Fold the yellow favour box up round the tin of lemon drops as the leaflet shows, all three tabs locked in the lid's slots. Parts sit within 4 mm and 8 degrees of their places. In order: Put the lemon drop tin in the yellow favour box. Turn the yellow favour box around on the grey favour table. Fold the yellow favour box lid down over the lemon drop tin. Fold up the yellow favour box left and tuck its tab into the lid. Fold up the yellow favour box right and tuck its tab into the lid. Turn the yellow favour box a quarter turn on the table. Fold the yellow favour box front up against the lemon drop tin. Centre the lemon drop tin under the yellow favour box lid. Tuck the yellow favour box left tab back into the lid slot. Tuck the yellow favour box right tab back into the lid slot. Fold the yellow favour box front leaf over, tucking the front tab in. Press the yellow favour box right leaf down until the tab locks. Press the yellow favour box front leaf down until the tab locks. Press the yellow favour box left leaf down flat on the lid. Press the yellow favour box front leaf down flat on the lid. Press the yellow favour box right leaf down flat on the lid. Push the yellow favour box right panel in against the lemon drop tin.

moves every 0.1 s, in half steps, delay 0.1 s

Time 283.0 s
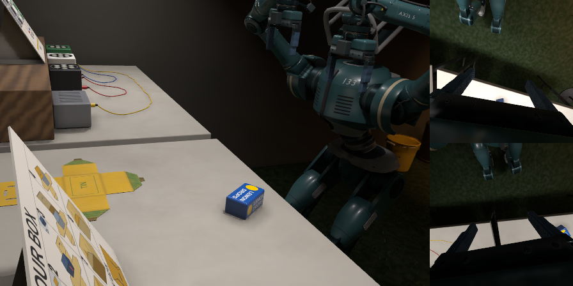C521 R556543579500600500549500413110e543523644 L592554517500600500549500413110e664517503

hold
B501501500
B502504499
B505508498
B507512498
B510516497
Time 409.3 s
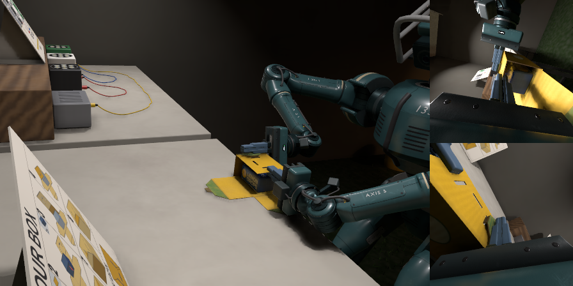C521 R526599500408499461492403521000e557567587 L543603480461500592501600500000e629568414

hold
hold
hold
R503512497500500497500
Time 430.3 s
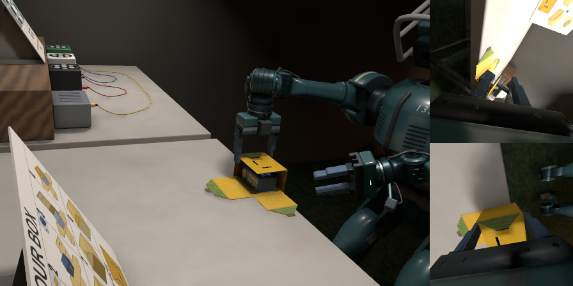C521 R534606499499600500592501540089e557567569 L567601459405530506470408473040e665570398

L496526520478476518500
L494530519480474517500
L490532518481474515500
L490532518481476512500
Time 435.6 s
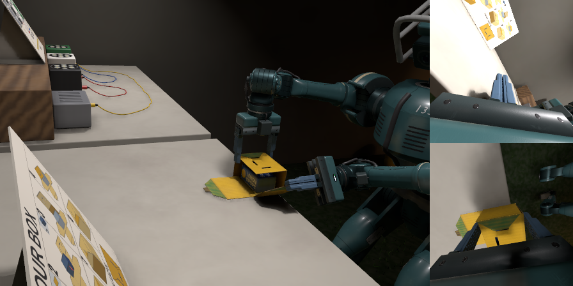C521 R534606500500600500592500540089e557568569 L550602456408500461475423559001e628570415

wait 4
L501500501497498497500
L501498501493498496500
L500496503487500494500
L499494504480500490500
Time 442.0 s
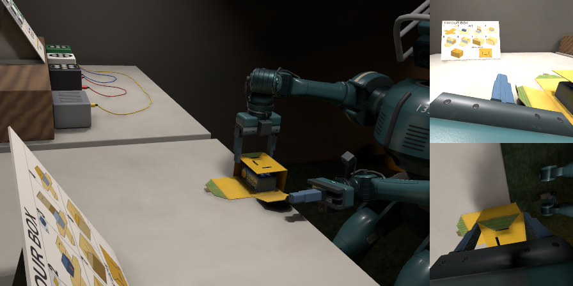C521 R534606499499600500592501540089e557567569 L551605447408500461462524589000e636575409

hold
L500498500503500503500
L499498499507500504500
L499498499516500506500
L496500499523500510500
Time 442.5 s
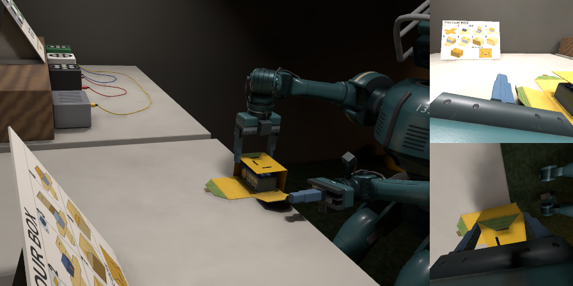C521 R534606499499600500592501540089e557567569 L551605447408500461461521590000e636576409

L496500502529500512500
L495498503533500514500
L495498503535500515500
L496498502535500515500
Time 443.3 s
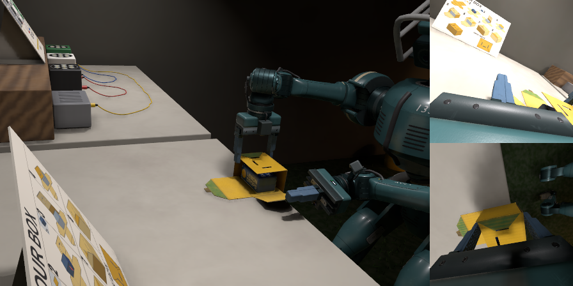C521 R534606499499600500592501540089e557567569 L549605447408500460462472588000e638582408

L495500506536500516500
L492498506536500516500
L491500510535500515500
L494500513532500515500e491514508
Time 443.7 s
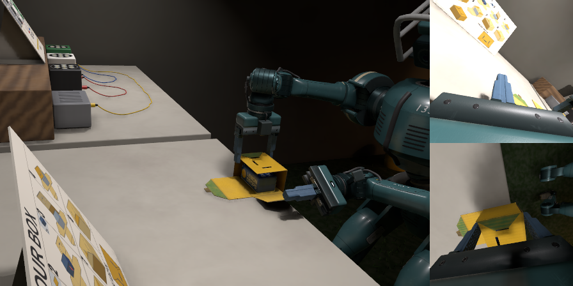C521 R534606499499600500592501540089e557567569 L548604448408500460467446577000e638587409

L495504512522500511500
L496508507512500505500
L496512504
L497514503501500501500
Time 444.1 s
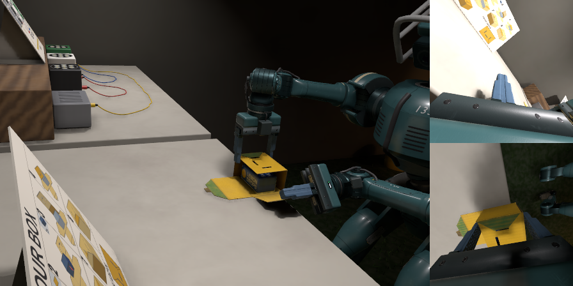C521 R534606499499600500592501540089e557568569 L546605451408500460471432567000e637590410

L499516501501500501500
L500518500
L500516497503500500500
L500514497
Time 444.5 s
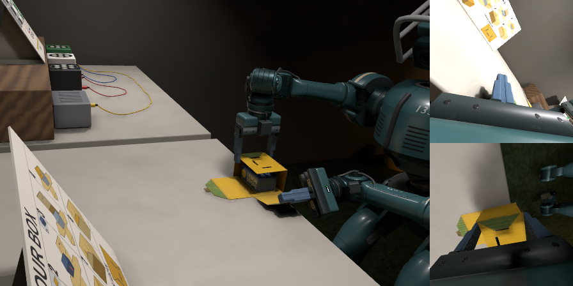C521 R534606499499600500592501540089e557568569 L546608451408500460472431566000e636592411

L500514500501500501500
L499514501501500501500
L500512500
L501510499
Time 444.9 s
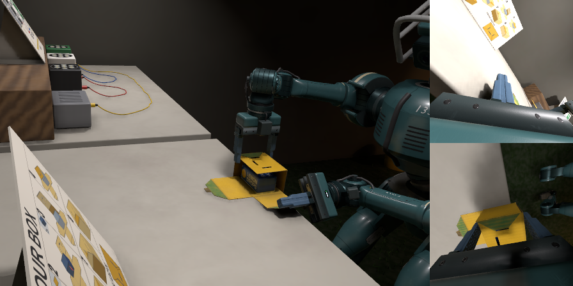C521 R534606499499600500592501540089e557568569 L546611451408500460472429565000e636594411

L500510500499500499500
L499508501496500499500
L499506504490500496500
L500506503483500493500
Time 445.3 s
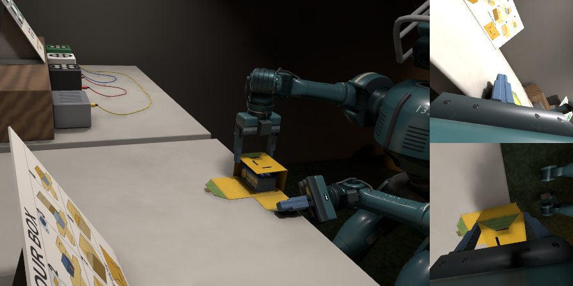C521 R534606500499600500592501540089e557568569 L546614451408500460472431566000e636595412

L497504503475500489500
L496504504468500485500
L498504506465500485500
L499502507465500485500e485478505
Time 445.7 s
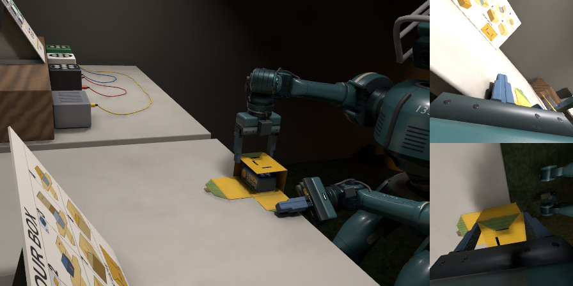C521 R534606500499600500592501540089e557568569 L545614452408500460467445576000e635593412

L499502507465500485500
L499502507464500484500
L498506506464500484500
L496504504465500485500
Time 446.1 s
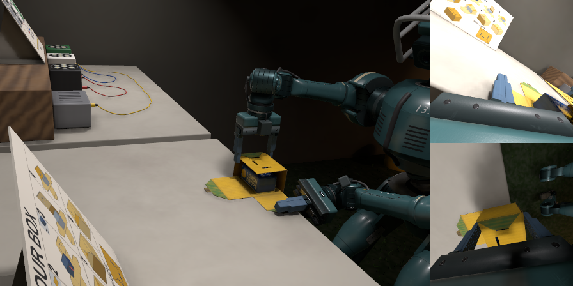C521 R534606500499600500592501540089e557567569 L545615453408500460462470588000e632589414

L497506503469500486500
L499504504475500489500
L499504501483500493500
L499502501488500495500
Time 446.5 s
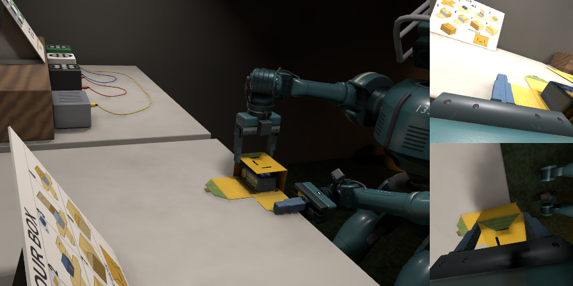C521 R534606500499600500592501540089e557567569 L545616454408500461461494592000e629587415

hold
hold
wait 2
L501498499
L501494499
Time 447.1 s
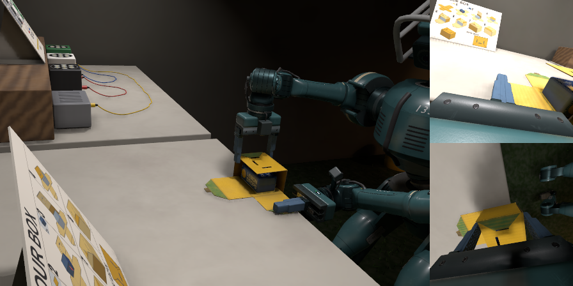C521 R534606500499600500592501540089e557567569 L545616454408500461461500592000e629586415

L501490496
L501490493
L502490491
L502490494
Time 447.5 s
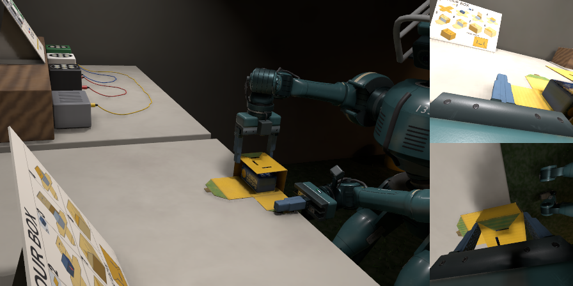C521 R534606500499600500592501540089e557567569 L545615453408500461461500592000e630585415

L501490499e499488499
L501490501
L500488503
L500484500
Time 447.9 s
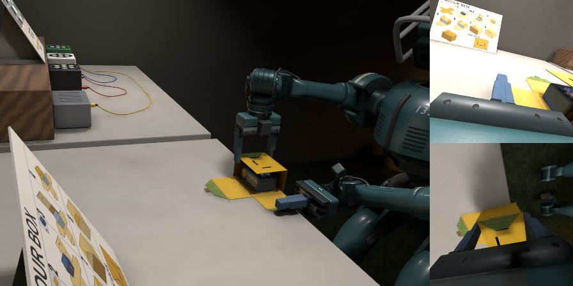C521 R534606500499600500592501540089e557568569 L545613453408500461461500592000e630583414

L500482500499500499500
L499478501496500499500
L499476504494500498500
L500484500484500494500
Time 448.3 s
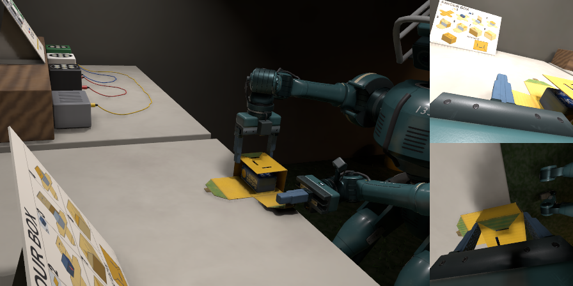C521 R534606499499600500592501540089e557568569 L545609453408500461461501592000e630581413

L501494496472500489500
L505500488465500485500
L509502484465500485500
L509502478465500485500
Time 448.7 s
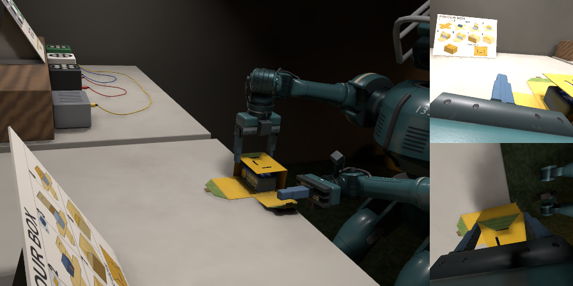C521 R534606499499600500592501540089e557568569 L546607451408500461462523589000e630576413

L509502478465500485500e508472494
L507504483465500485500
L508508488465500485500
L505516491466500484500
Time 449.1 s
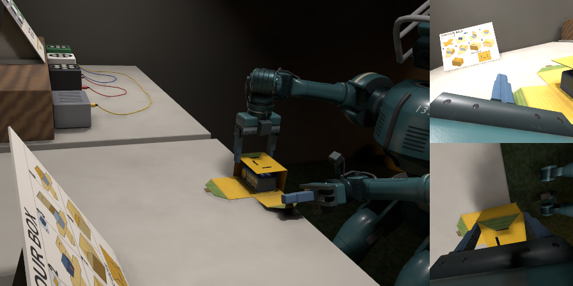C521 R534606499499600500592501540089e557568569 L547607448408499461465545582000e632572412

L504518493466500484500
L502522494469500486500e495500503
L502522494474500490500e500516500
L503518497483500493500
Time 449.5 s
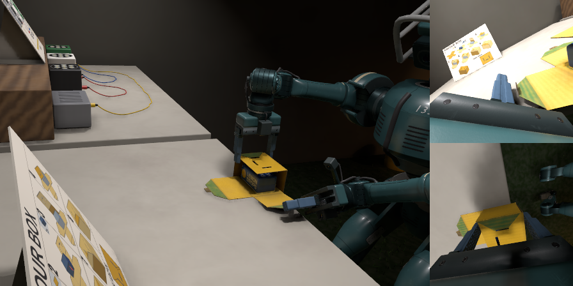C521 R534606499499600500592501540089e557567569 L548611446408500461471567568000e631570413

L501512499491500495500
L500500500496500499500
hold
hold
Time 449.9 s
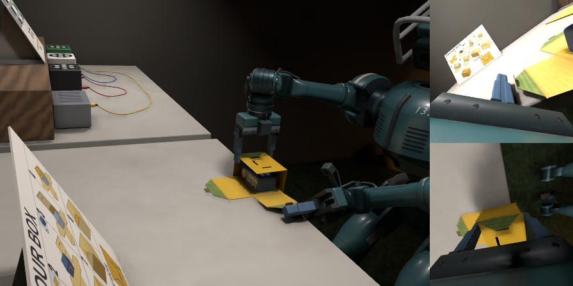C521 R534606500499600500592501540089e557568569 L549613446408500461474574562000e631572413

hold
L500502500497500497500
L500504500493500496500
Re500498500 L500506503484500494500e499510501
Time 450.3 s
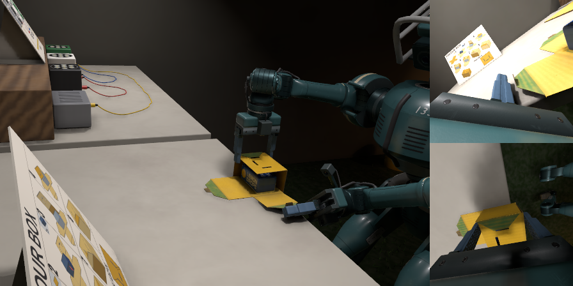C521 R534606499499600500592501540089e557568569 L549614446408500461475575561000e631572413

L499508504474500490500e499518499
L498506506469498486500
L496502510469500486500e491504508
L497498516
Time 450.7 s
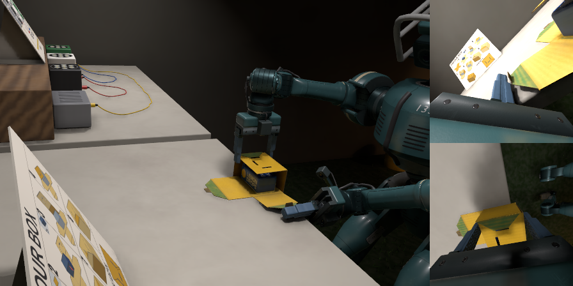C521 R534606499499600500592501540089e557567569 L548615447408500460480587546000e630574413

L498496514499500499500e500516500
L498490511507500504500
L499488507509500505500
L498482509509500505500
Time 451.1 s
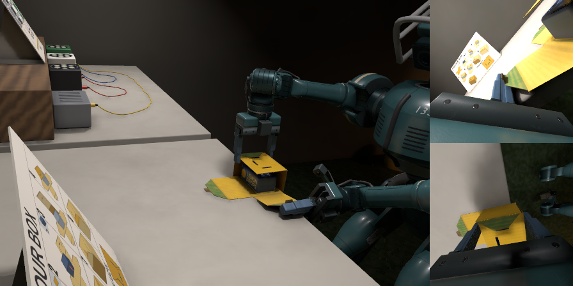C521 R534606499499600500592501540089e557568569 L548613449408500461481587545000e629576414

L498484509507500504500
L496486507506500502500
L498486506506500502500
L498486509
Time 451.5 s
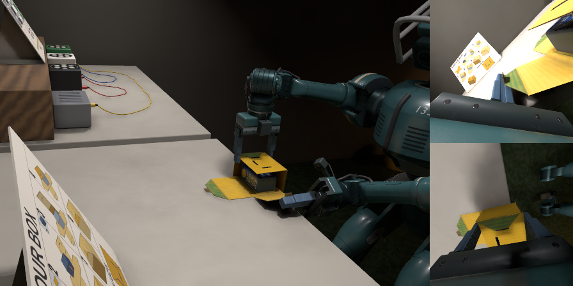C521 R534606500499600500592501540089e557568569 L547610451408500461479585548000e629575414

L496486510504500501500
L495486509
L496488507
L498488509501500501500
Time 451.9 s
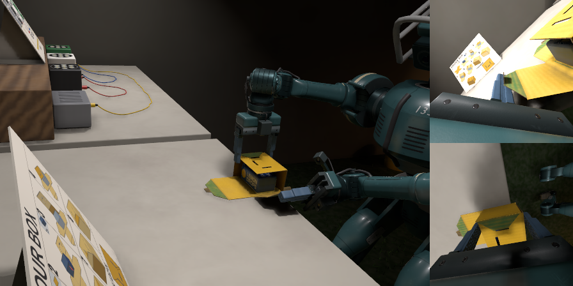C521 R534606500499600500592501540089e557568569 L546607453408500461479584551000e628574415

L499490510
L499492507501500501500
L499494504
hold
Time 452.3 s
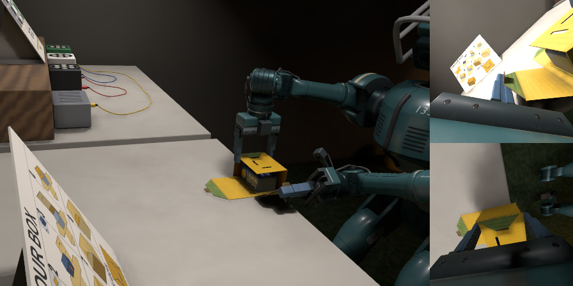C521 R534606499499600500592501540089e557568569 L546606454408500461478583551000e628574415

hold
hold
L500498503
L499494507499500499500
L497488513494500498500
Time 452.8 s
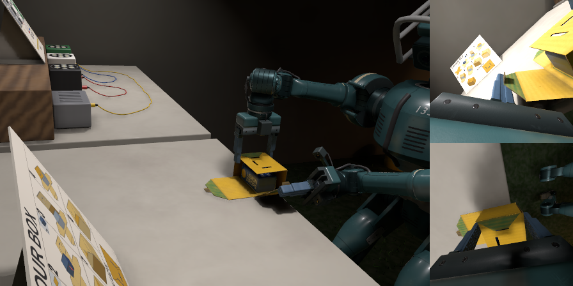C521 R534606499499600500592501540089e557568569 L546605455408500461478583551000e627574415

L495484514493500496500
L495484517493500496500
L494484522491500495500
L492484525490500494500
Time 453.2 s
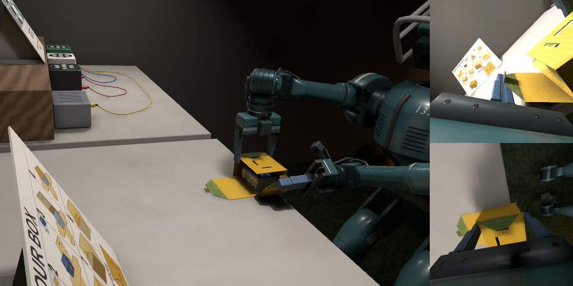C521 R534606499499600500592501540089e557568569 L545602458408500461480586547000e625572417

L489484525490500494500
L489486522491500495500
L490488520490500494500
L490490520488500492500
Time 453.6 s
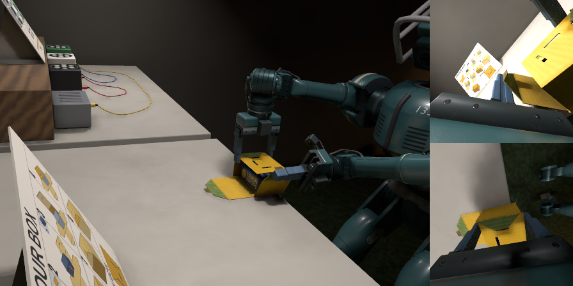C521 R534606499499600500592501540089e557568569 L543599463408502461484590541000e622569421

L490490523488500492500
L489492525487500491500
L489494525485502490500
L487498523485502490500
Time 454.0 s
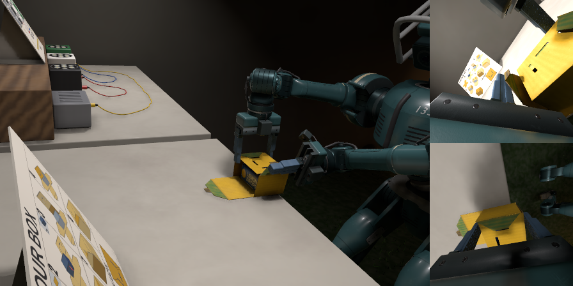C521 R534606499499600500592501540089e557568569 L541597468408504461491595531000e618565426

L489502522485502490500
L493504517485500490500
L495504512487500491500
L496504510487502491500
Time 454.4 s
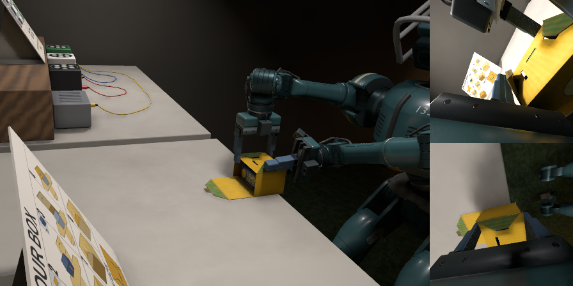C521 R534606500499600500592501540089e557568569 L539597471408506460497598522000e616564430

L495504509487502494500
L496502507490500496500
L499502504493500496500
hold
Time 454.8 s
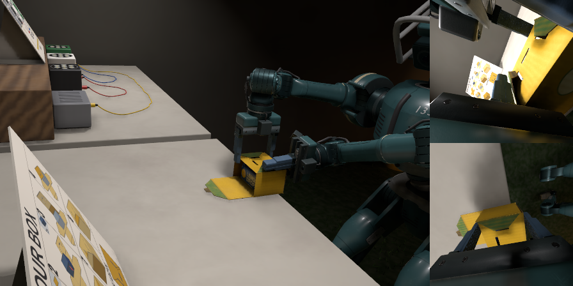C521 R534606500499600500592501540089e557568569 L538598473408507460502599513000e614562432

hold
L500500500
L501500499499500499500
L501500499494500498500
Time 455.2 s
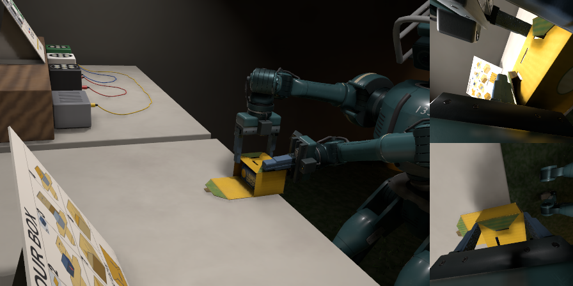C521 R534606500499600500592501540089e557568569 L538598473408507461502599512000e614562432

L501502499490500496500
hold
L500502500494502498500
hold
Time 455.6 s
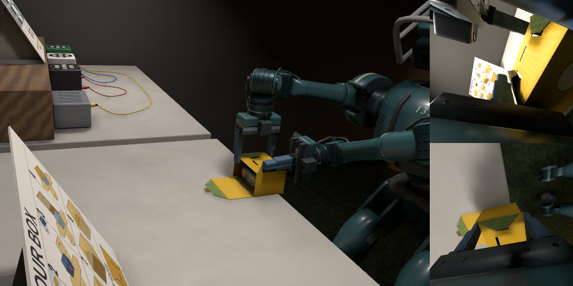C521 R534606500499600500592501540089e557568569 L538598473408507460504600507000e614561433

L500502500499500499500
hold
hold
hold
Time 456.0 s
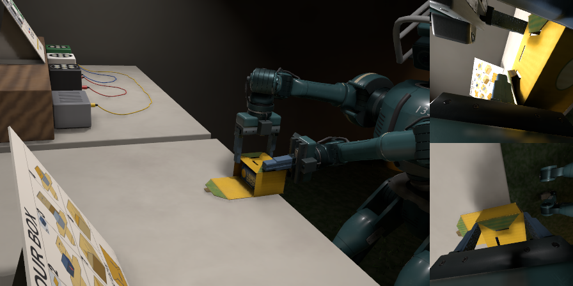C521 R534606500499600500592501540089e557568569 L538598473408507461505600506000e614561433

hold
L499500501
L496498504
L496494507
L495494509
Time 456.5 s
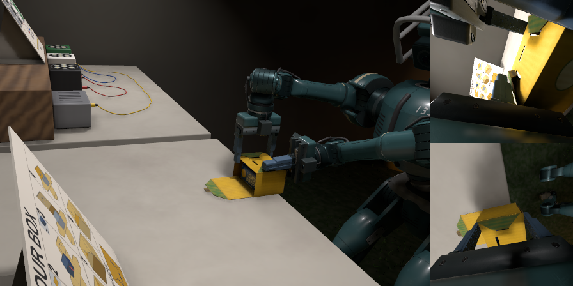C521 R534606500499600500592501540089e557568569 L538598473408507461505600506000e614561433

L495496509
L495496509
L495496509
L495498512
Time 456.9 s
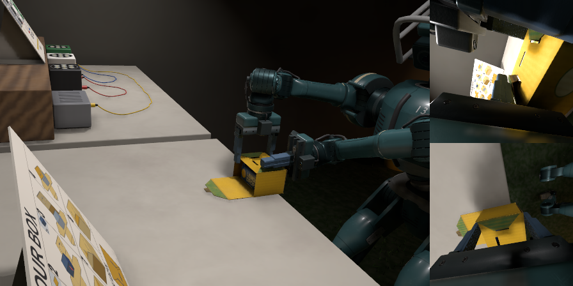C521 R534606500499600500592501540089e557568569 L537597475408507461505600506000e613560435

L497500513
L498502509
hold
L499502501
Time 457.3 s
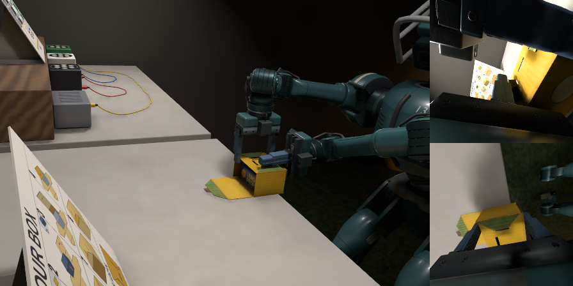C521 R534606500499600500592501540089e557568569 L536597477408507461505600506000e612561436

L499504501
hold
L500502500
L501502501
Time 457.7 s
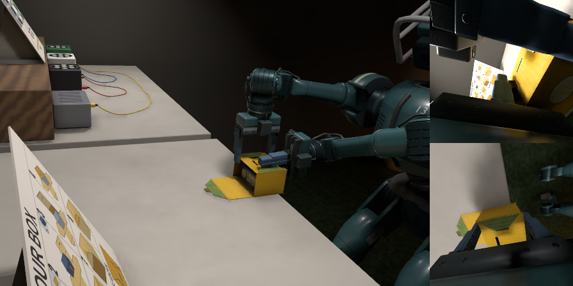C521 R534606499499600500592501540089e557568569 L536597477408507461505600506000e612561437

hold
hold
hold
hold
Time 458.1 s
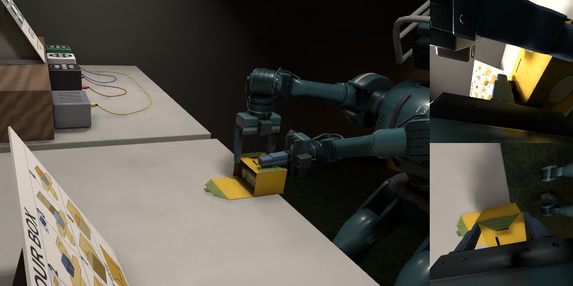C521 R534606499499600500592501540089e557568569 L536598478408507461505600506000e612561437

hold
L501502499
L500502500
L501502501499500499500
L500504503
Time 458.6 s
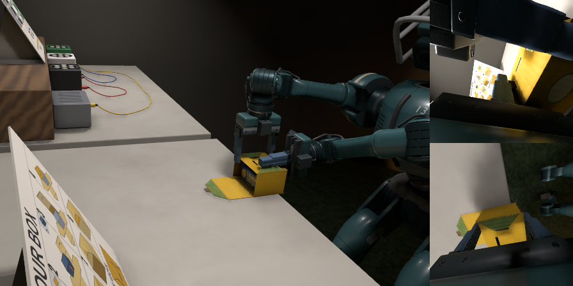C521 R534606499499600500592501540089e557568569 L536598477408507461505600506000e612561437

L499504501497500497500
L499506501497500497500
L499506501497500497500
L500506500
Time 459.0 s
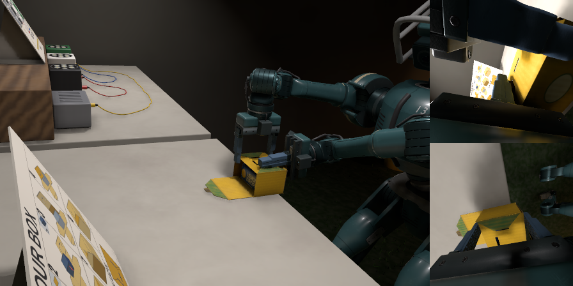C521 R534606499499600500592501540089e557568569 L536599478408508461507600504000e611561438

L501506499499500499500
L501506499499500499500
L500508500
L500510500500500497500
